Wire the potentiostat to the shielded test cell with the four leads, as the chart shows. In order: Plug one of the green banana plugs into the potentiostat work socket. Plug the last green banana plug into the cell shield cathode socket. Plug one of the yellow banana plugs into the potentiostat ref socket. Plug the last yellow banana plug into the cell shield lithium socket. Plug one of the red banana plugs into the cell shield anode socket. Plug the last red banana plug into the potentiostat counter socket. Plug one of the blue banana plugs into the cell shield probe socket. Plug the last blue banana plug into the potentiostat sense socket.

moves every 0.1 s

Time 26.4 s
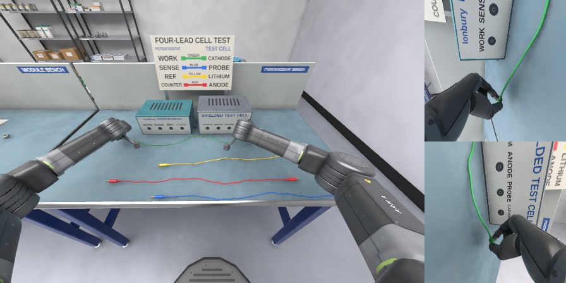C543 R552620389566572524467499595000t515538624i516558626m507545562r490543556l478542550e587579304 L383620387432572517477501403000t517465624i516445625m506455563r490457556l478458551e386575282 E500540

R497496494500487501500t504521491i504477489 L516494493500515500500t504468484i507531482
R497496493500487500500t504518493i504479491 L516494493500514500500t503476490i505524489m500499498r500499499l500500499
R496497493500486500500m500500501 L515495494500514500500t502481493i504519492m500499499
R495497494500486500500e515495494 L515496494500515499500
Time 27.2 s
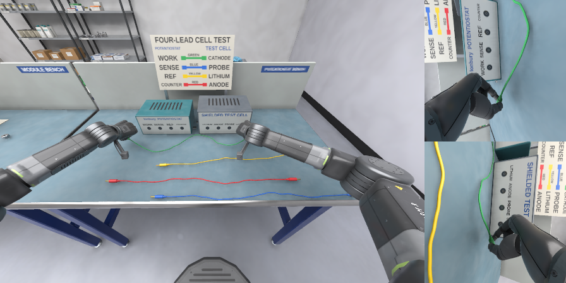C543 R547618386551572547433498574000t517536624i516558626m507545562r490543555l478542550e600577298 L396618384446572543439501421001t517465624i516445626m506455562r490456555l478458551e379572273 E500540

R496498498500486500500 L513498497500515500500e495492494
R497498498500486500500 L513499497500514500500e496491496
R498499498500486501500 L512499498500514499500
R499500499500487501500 L512499498500515499500
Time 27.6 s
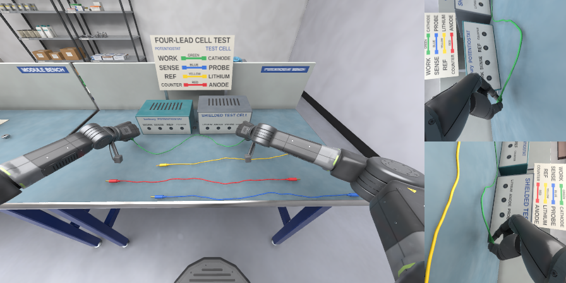C543 R545618386540572557420498559000t517536624i516558626m507545562r490543555l478542550e605575296 L401618384456572554424502435001t517465624i516445626m506455562r490456555l478458551e377569272 E500540

R498499500500486500500 L512498499500515500500
R498499500500486500500 L512499500500514500500
R498499500500486500500 L511499500500514500500
R499500501500486500500 L511499500500515500500
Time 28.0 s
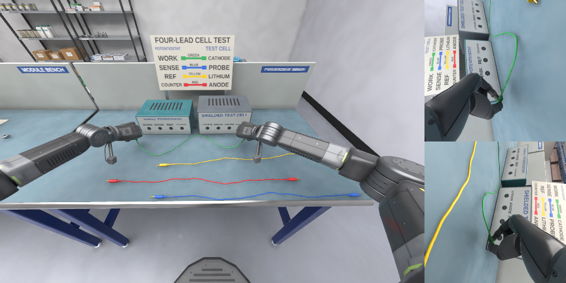C543 R543618387529572564409499542000t517536624i516558626m507545562r490543555l478542550e608572294 L406618384468572562412501453001t517465624i516444626m506455562r490456555l478458551e377567272 E500540

R498499501500486501500 L510498501500515500500
R497499501500486501500 L511499502500515500500
R498500501500487500500 L510500502500515500500
R499500502500486500500t501520493i503480492 L510499503500515500500
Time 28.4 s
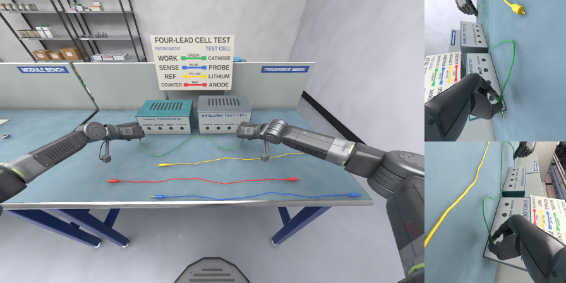C543 R542618388515572568403499523000t517536624i516558625m507545562r490543555l478542550e609568294 L410618385482572567404502473001t517465624i516444626m506455562r490456555l478458551e378570274 E500540

R499500503500486500500 L510499503500514500500
R499500504500487500500 L509499504500514500500t500481493i504520491r500500501
R499500504500487500500 L509500504500515500500
R499499504500487501500e494510503 L508500504501514500500
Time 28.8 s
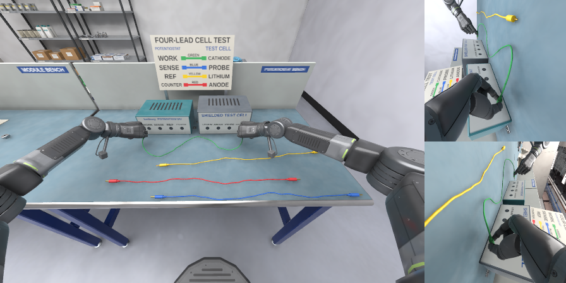C543 R541618390502572570400499504000t517537624i516558626m507545562r490543555l478542550e608566295 L414618388497572569400502494001t516466624i516445625m506455562r490456556l478458551e383574279 E500540

R498500501500491501500 L505500502
L502499500500502500500
R500499498
hold
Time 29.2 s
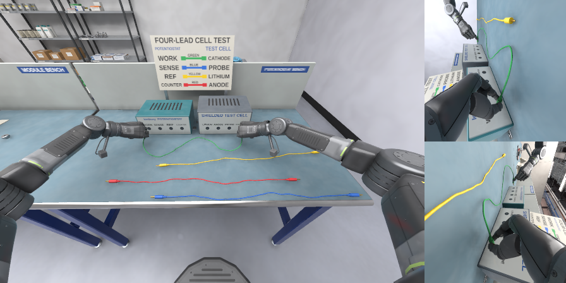C543 R540619390498572570400498498000t517537624i516558626m507545562r490543555l478542550e607568296 L415619388500572569400502498001t516466624i516445625m506455562r490456556l478458551e384575281 E500540

hold
L501499500
R501498502500499500500 L501498503500501500500
R501497504500497500500 L501497505500503500500
R500497506500496500500 L502497506500503500500
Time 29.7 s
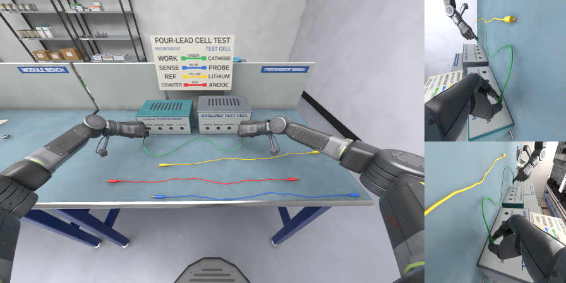C543 R540618392496572570400498497000t517537624i516558626m507545562r490543555l478542550e606569296 L415619389501572569400502500001t516466624i516445625m506455562r490456556l478458551e386575282 E500540

R500498506500496500500t500519492i504479491 L502498507501503500500
R501498506500496500500 L501497507501503500500
R502498505500496500500 L501497505
R501498503 L501497503500501501500
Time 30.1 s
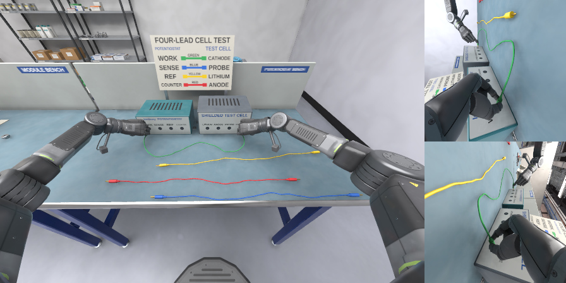C543 R540618394492572569400498491000t514537624i518558626m507545562r490543555l478542550e603571298 L416618392504572570400502504001t516466624i516445625m506455562r490456556l478458551e390575286 E500540

R500498500t504519493 L501498500
hold
Rt506519493
R501499499
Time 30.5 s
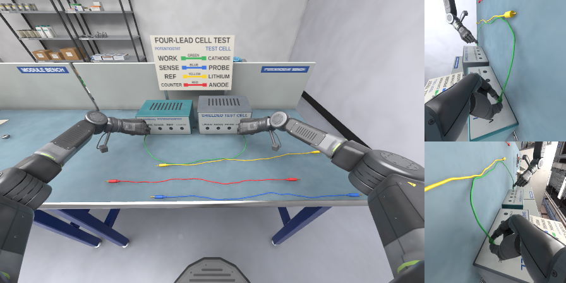C543 R540618395492572569401498490000t513537624i518558626m507545562r490543555l478542550e603571298 L416618393504572570400501504001t516466624i516445625m506455562r490456556l478458551e390575287 E500540

hold
Rt507519492
R500499499500501500500
R500499498501503500500 L500499499
